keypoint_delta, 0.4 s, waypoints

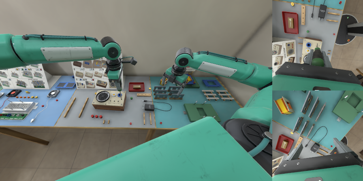R 222 427 397, 0 100 0, 64 0 -77, 110. L -96 370 362, 3 100 0, -7 0 -100, 29. Base. Head -20 49. Camera 611, 0 75 66, 100 0 0

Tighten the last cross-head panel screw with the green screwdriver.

R500500500 L504500539514501544477500474 B500500500 E500500
